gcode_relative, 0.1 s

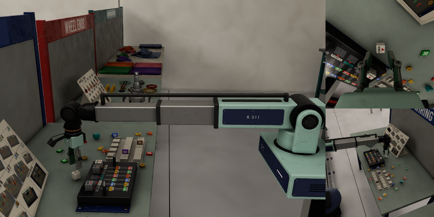R 920 -72 933, 1 0 -100, 71 -70 0, 42. Base. Camera 556 1092 1578, 0 -95 -32, -100 -1 2

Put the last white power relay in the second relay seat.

G4 P0
